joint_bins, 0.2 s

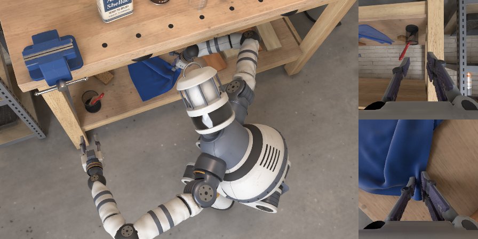R joints 92 86 107 111 62 49 30, 477 -426 23, 35 -3 -94, 9 -99 6, 13. L joints 157 59 49 103 4 -9 -93, 635 165 212, 58 -69 -43, 77 64 -1, 40. Torso joints 6. Camera 210 491 1664, 7 -37 -93, -92 -39 8

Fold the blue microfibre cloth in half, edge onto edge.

128 128 128 129 127 127 129 13 128 128 128 128 128 128 128 85 128
